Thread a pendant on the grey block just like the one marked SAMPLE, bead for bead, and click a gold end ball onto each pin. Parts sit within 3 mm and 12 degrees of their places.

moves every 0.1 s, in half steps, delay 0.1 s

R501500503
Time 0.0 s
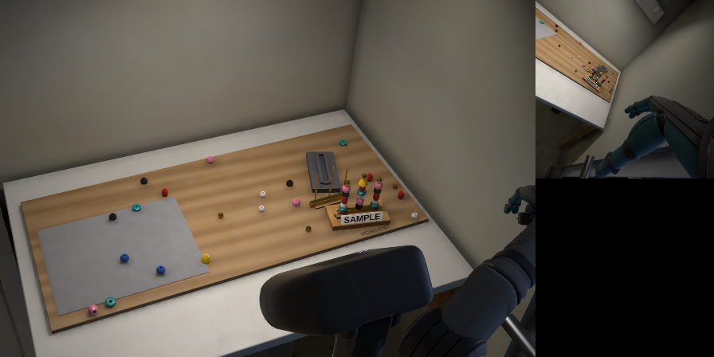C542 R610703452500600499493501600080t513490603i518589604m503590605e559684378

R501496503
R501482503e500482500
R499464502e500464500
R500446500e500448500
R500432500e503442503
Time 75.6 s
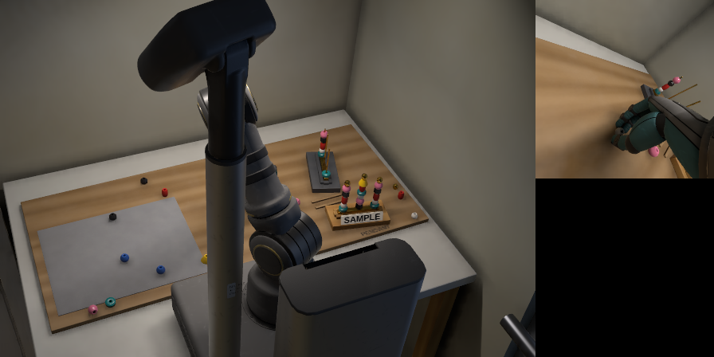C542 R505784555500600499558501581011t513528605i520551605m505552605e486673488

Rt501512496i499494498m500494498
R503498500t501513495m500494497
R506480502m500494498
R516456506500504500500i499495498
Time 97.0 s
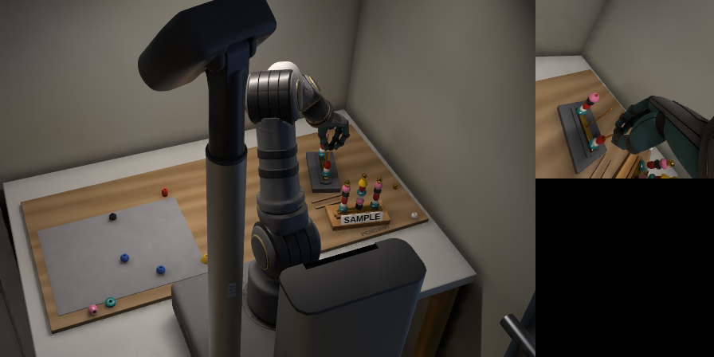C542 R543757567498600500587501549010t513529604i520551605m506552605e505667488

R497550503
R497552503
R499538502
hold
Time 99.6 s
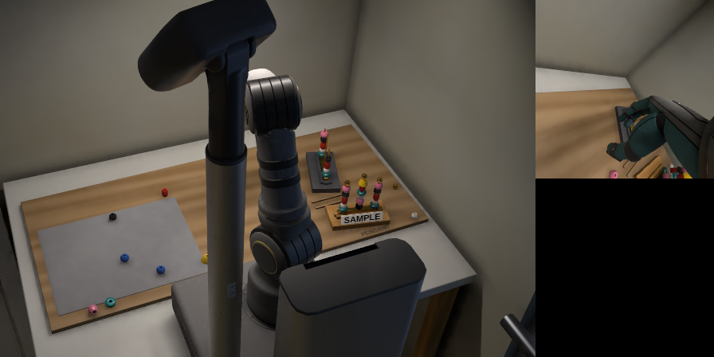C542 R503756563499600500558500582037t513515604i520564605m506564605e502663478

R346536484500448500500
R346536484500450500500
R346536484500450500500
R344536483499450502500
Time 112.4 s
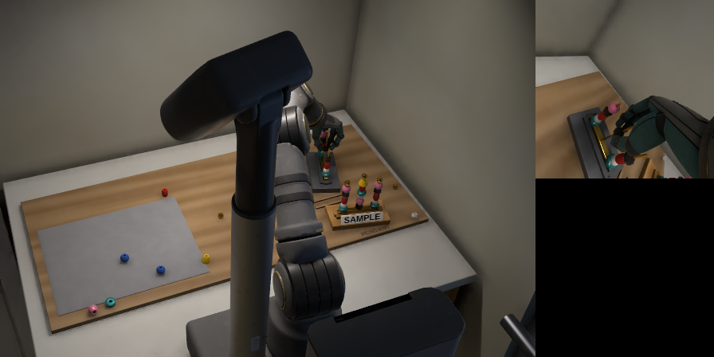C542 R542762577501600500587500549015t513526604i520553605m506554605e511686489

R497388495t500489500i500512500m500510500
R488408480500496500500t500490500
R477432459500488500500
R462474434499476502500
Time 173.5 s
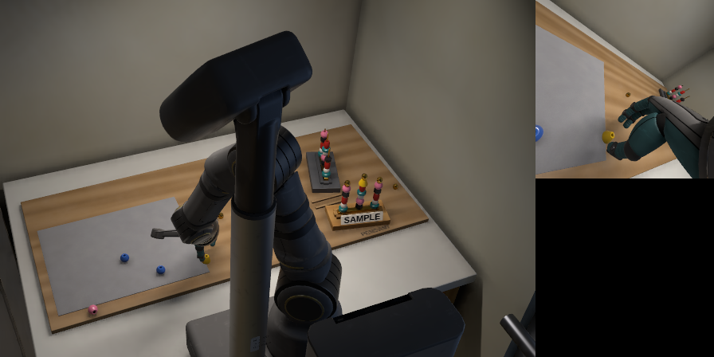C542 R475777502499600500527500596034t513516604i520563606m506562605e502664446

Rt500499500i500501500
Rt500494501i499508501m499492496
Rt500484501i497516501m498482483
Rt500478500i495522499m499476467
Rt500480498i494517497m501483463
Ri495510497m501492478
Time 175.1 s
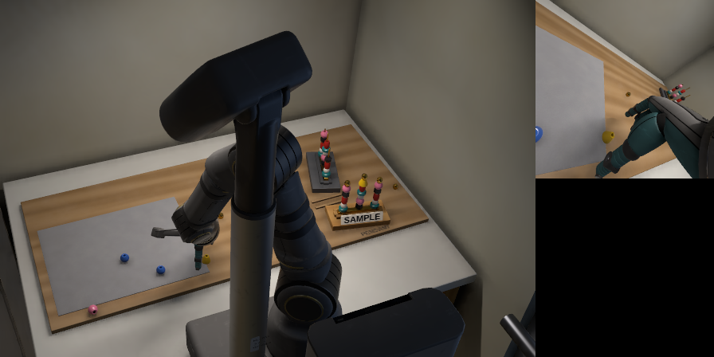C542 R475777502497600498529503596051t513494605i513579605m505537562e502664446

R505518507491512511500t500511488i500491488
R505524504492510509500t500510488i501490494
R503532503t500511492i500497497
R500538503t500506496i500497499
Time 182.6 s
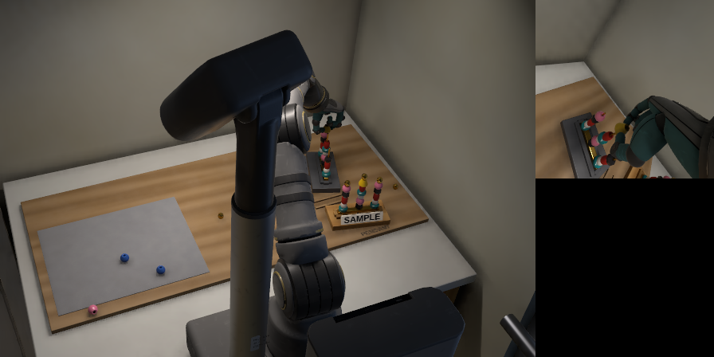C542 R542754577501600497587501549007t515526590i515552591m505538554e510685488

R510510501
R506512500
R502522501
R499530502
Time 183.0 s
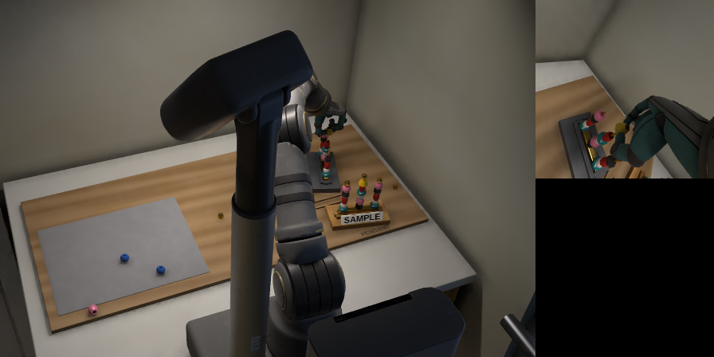C542 R544756577501600497587501549006t515526590i515552591m505538554e510686489

R497530500
R497524500
Rt500502500i500498500
R500502500
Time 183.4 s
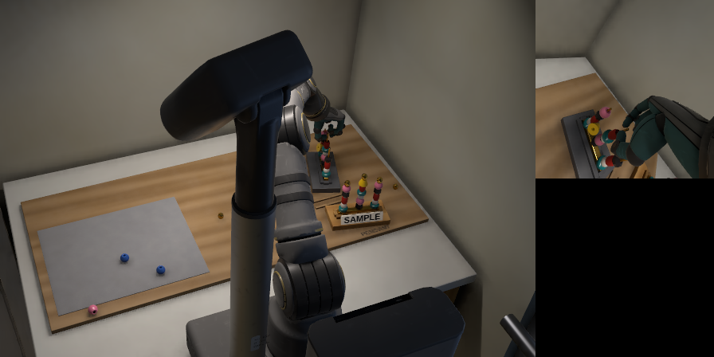C542 R543760577501600497587501549002t515529589i515550590m505538554e510687490

Rt499498502i499502502m500499508
Rt500500501i500499500
Ri500500501
Rt500502499i500498499
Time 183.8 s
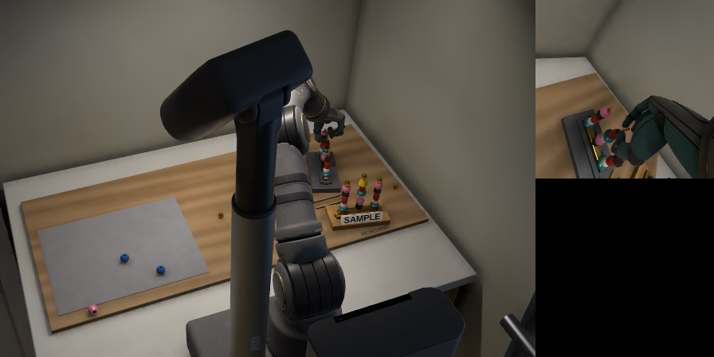C542 R543760577501600497587501549002t515528590i515549591m505536561e510687490

Rt500501500i500500501
hold
Rt499494501i499506501
R500496500t499489501i499511500
Rt498487500i498514499
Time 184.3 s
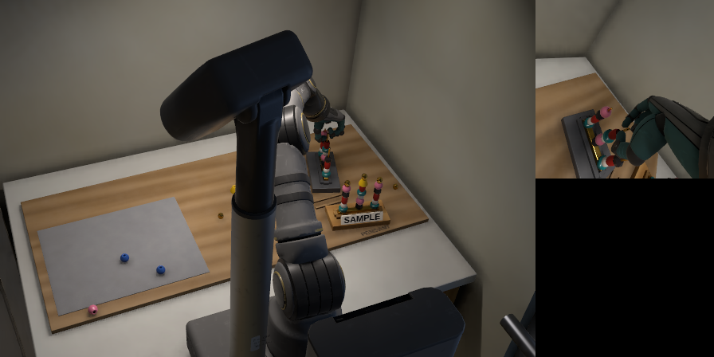C542 R543760577501600497587501549008t514525591i515554592m505537562e510687490

R500494500t499490500
R500484500i499505500
R500464500
R496444499
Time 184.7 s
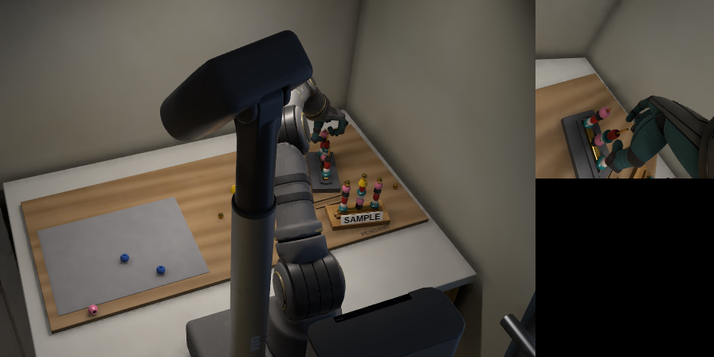C542 R543758577501600497587501549023t513515591i513564591m505537562e510686489

R488432495500498500500
R465444489500490500500
R433474477500478500500
R401514466500466500500
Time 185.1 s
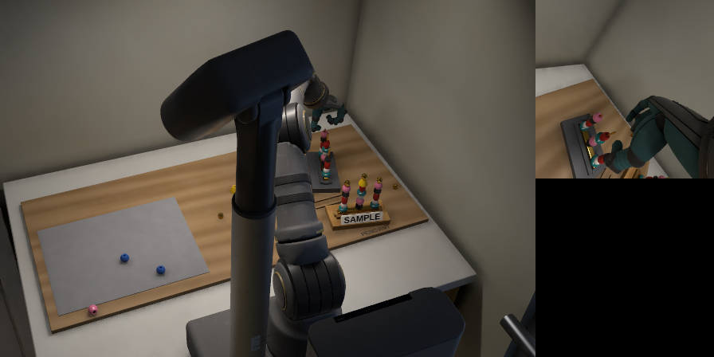C542 R539749576501600497585500553023t514515591i513564592m505537562e509682485

R379550458502458501500
R371572454500454503500
R369582450500452503500
R369584450500452503500
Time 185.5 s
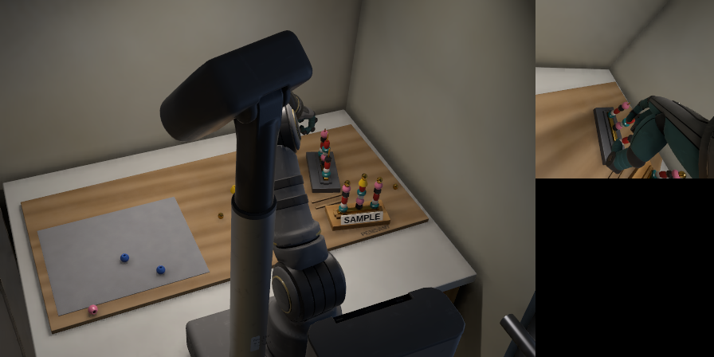C542 R520758570501600498571500571023t514515591i513564592m505537562e503678479

R369584450500452503500
R371582451500452503500
R373582453500452503500
R387578457502456504500e455518488
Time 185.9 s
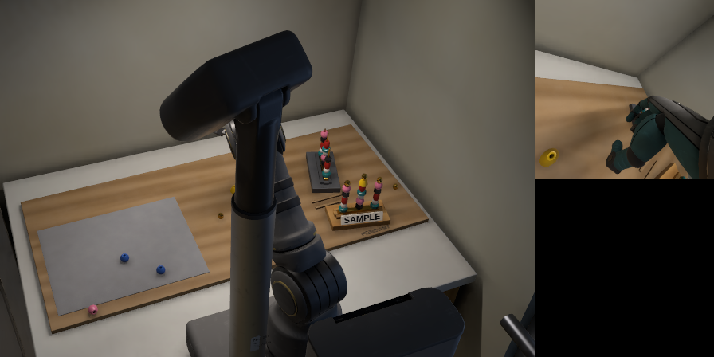C542 R500771562501600499551501586023t514515591i513564592m505537562e496678475

R411570466500466503500e460522495
R440556478500478503500e470520501
R468534489e480516502
Re492508501
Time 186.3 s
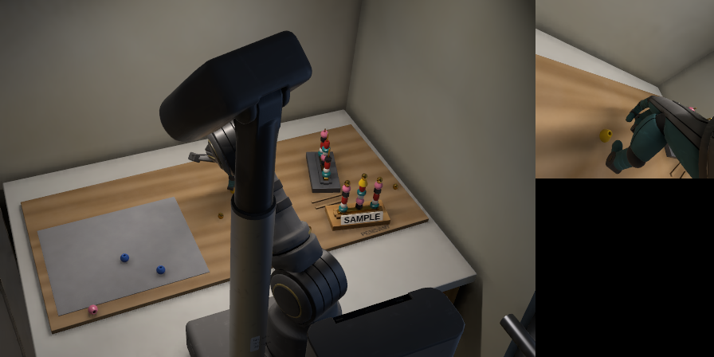C542 R489780558500600499537501593023t514515591i513564592m505537562e491682475

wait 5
R502500501
hold
hold
R506514505t500501500i500498500
R508528506t500504499i501496499m500500498
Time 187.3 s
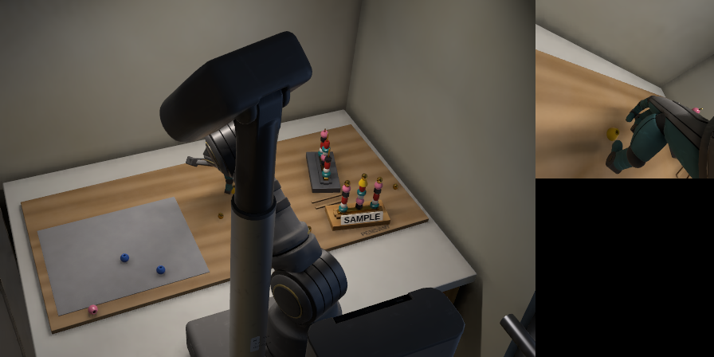C542 R488781558499600499536501593023t514515591i513564592m505537562e490682475

R508538509t500501500i500498500m499500500
R505536507i500501500m500500501
R502528504
R502520501i500501500
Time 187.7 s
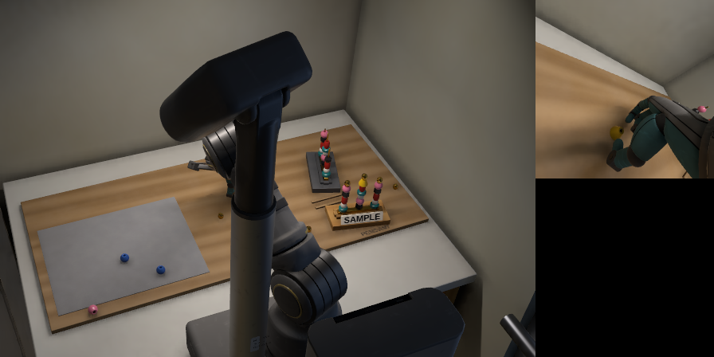C542 R489786559500600499536501593020t514516591i514562591m505537562e488686477

R500512500
hold
R500504500
hold
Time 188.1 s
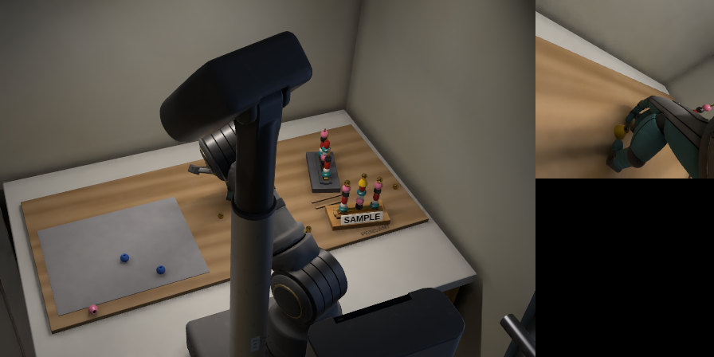C542 R489788559499600500537501593021t513516591i514563591m505537563e488687477

hold
Rt500503500i500498501
Rt501509500i501492501
Rt501512500i501489501
Ri501489501
Rt501506500i501495501
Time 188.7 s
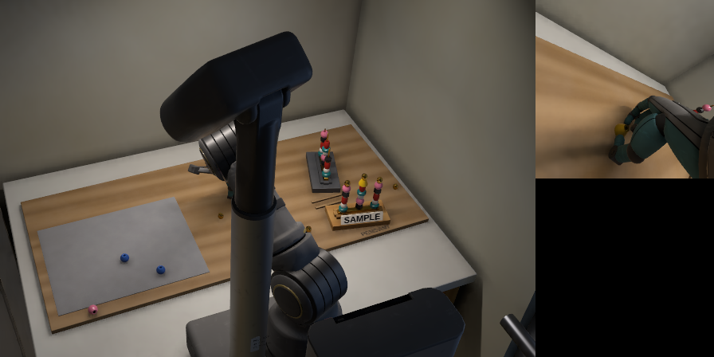C542 R489788559499600500536501593007t514526591i515554591m505537563e488687477

Rt500498500i500500499
Rt499495498i500498498m500500498
Rt499496498i500497498m500500497
Rt500500499i501495499
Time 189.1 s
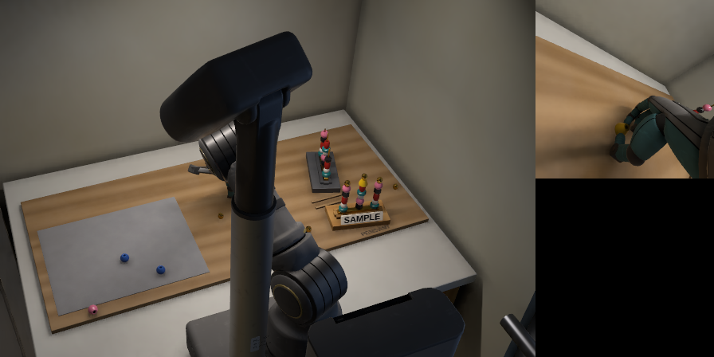C542 R489788559499600499536501593009t514523589i515552590m505537561e488687477

R500496500m500500497
R502488501m500500497
R506474502i500496500
R513456506500502500500t500502499m500500497
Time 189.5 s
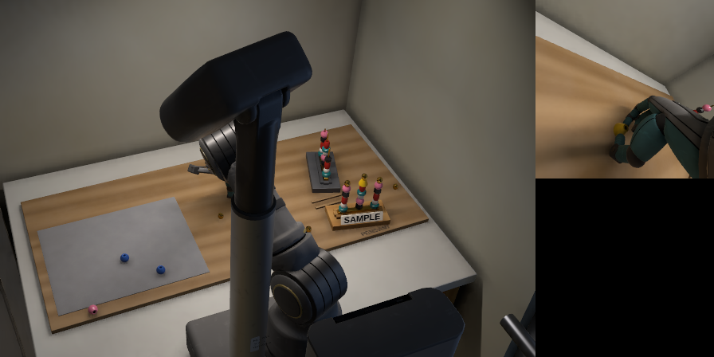C542 R489787559499600499536501593007t514524590i515550591m506537557e488686477

R539438512500512500500i501495499
R566426521500524500500t500503499m500500498
R590420529500534500500m500501498
R602420534500540500500
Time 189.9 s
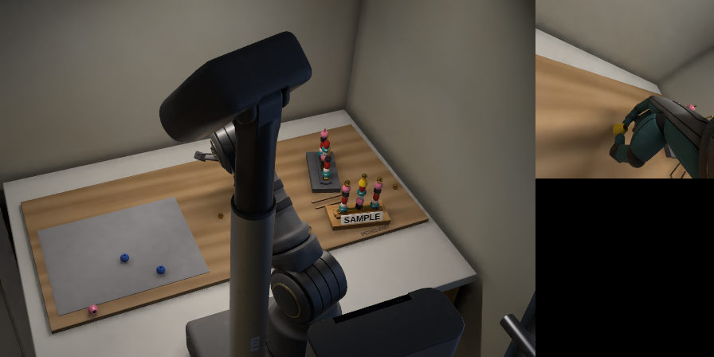C542 R497777562499600499545501589006t515524590i516550592m506537555e494681476

R608420536500542500500
R610422538500542500500
R611422542500542500500
R613422543500542500500
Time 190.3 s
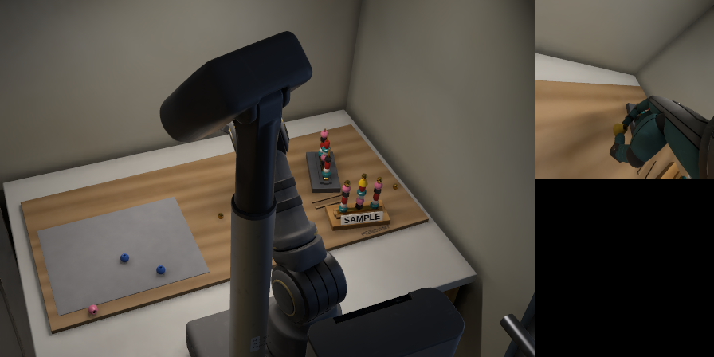C542 R513765567499600500563501577007t515525591i516550592m506538554e501678478

R616422543500542500500
R614422541500542500500
R611432539498542499500
R605444537498538499500
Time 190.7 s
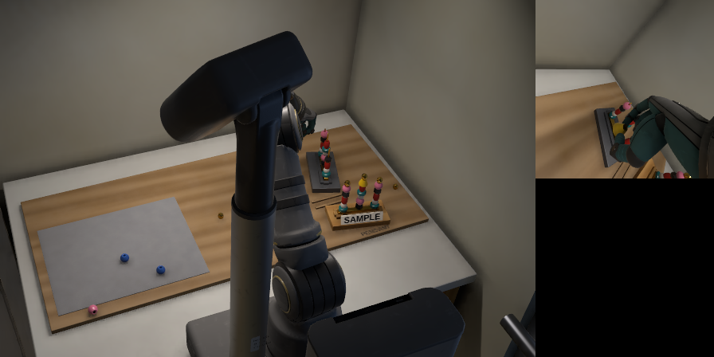C542 R530753574499600500579501561007t515525591i516550592m506538554e507680482

R588464530500530500500
R566482521500522500500
R539494512
R520498507
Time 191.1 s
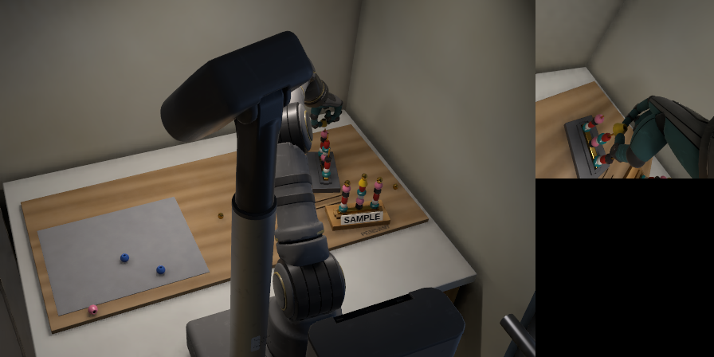C542 R542749577499600499587501550007t515525591i516550592m506538554e511683486

hold
R502500501501500498500i501494497
hold
R500500500
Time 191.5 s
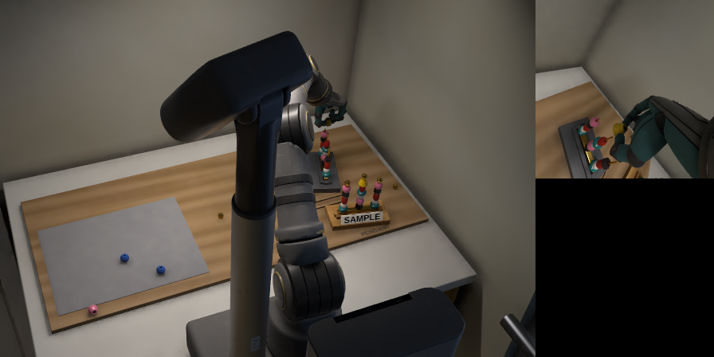C542 R543749578499600500587501549007t515525591i516550592m506538554e511684487

hold
hold
R505500494494500495500
R509502489488500492500
R509506489488500492500
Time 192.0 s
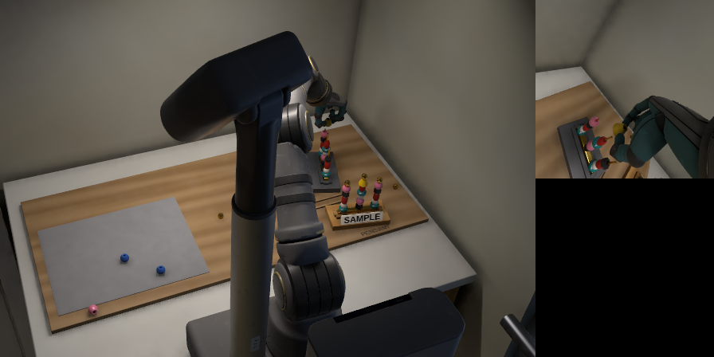C542 R543749577501600498587500549007t515525591i516550592m506538554e511684487

R505512494
R503516497
R500516500
hold
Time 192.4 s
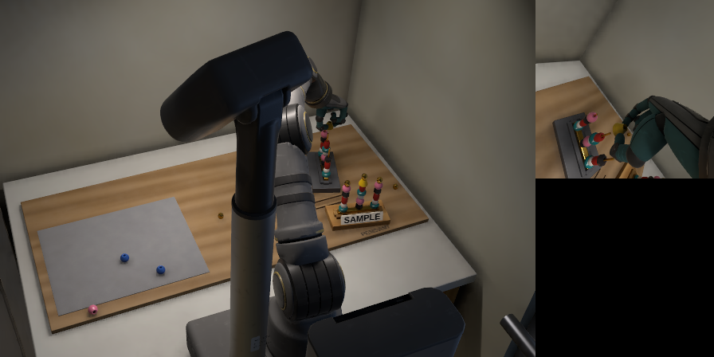C542 R544751576503600494587500549007t515525591i516550592m506538554e511685488

hold
hold
hold
R503504500
R503510500
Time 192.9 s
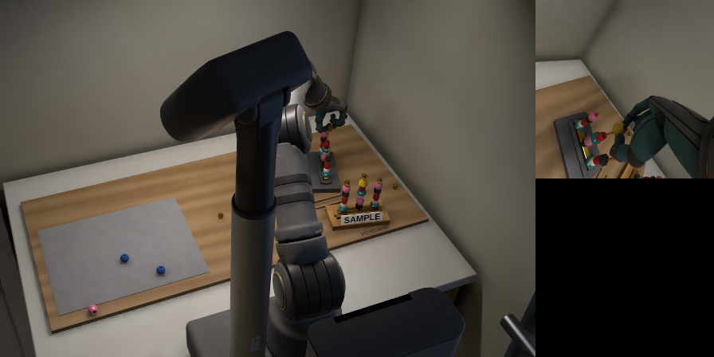C542 R544752576503600494587500549007t515525591i516550592m506538554e510685488

R501512498
R500512500
R500510500
R500510500
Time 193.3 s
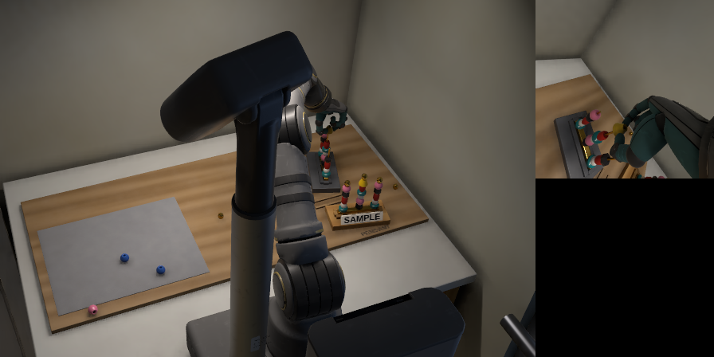C542 R544754576503600494587500549007t515525591i516550592m506538554e510686489

hold
hold
hold
hold
R502502501
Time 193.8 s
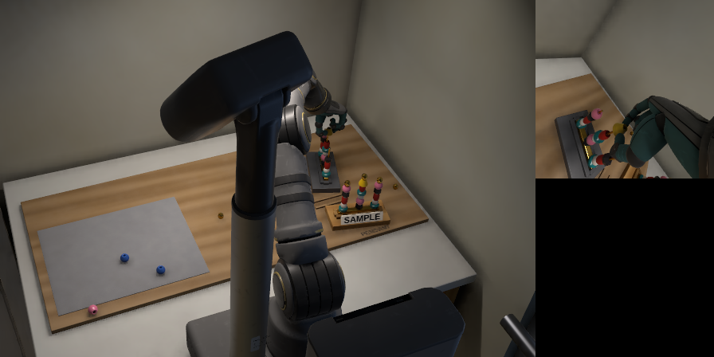C542 R544755576503600494587500549007t515525591i516550592m506538554e510686489

R502504501
hold
R500506500
R500506500
R500508500498500499500
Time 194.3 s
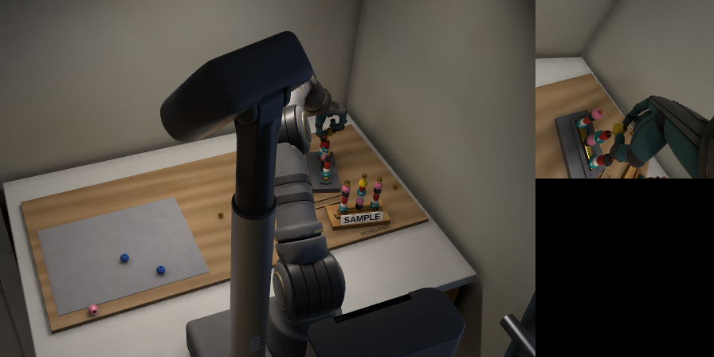C542 R544755576503600494587500549007t515525591i516550592m506538554e510686489

hold
hold
hold
hold
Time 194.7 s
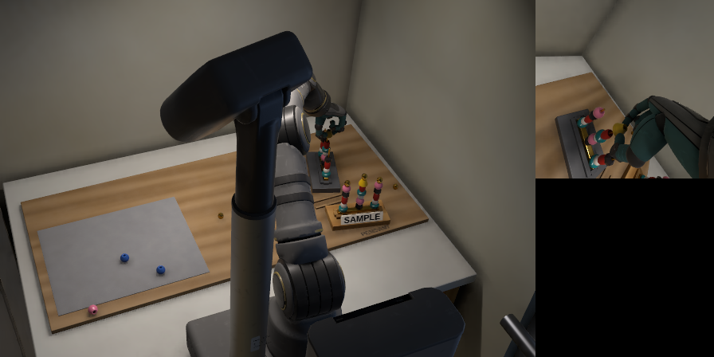C542 R544756576504600494587500549007t515525591i516550592m506538554e510687489

R500508500
R500516500
R500522500
R500522500
R502516501
